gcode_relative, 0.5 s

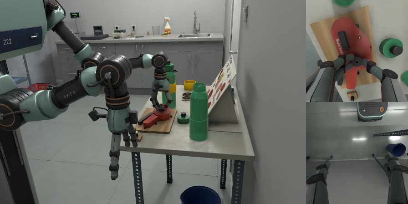R 544 -237 163, 0 0 -100, 0 100 0, 126, tips 0 -75 146, 12 74 147, -12 74 147. L 546 341 70, -1 0 -100, 95 -32 -1, 18, tips 0 20 145, 12 -14 146, -12 -16 146. Base. Camera 755 -786 536, -20 91 -36, 98 20 -5

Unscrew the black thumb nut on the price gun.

T2 G91 G1 X-0.4 Y0.1 Z2.3 A0.0 B0.0 C0.0 S1.9
T2 M100 (thumb) 0.0 -3.6 -1.6
T2 M100 (index) 0.0 2.5 -1.0
T2 M100 (middle) 0.0 3.7 -1.6
